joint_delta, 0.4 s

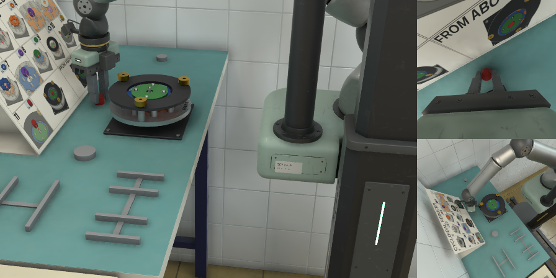R joints -68 55 13 77 -14 49 20, 186 608 20, 0 0 -100, 91 -41 0, 23. Torso joints 531. Camera -1028 182 614, 86 12 -49, 14 -99 1

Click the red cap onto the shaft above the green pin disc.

R504461507502508537496478
